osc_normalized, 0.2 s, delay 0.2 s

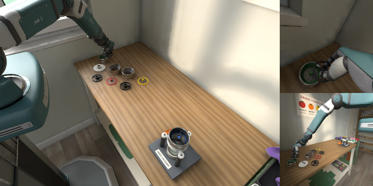R 496 575 73, -15 29 -95, 89 46 0, 8, tips 15 31 124, 15 64 125, 7 45 63. Camera 259 -436 718, 30 62 -72, 90 -43 0

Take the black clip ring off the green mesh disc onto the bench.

[0.119, -0.105, -0.007, -0.011, -0.001, -0.059, 1.00, 0.000, 0.000, 0.000, 0.000, 0.000, 0.000, 0.000, 0.000, 0.000]
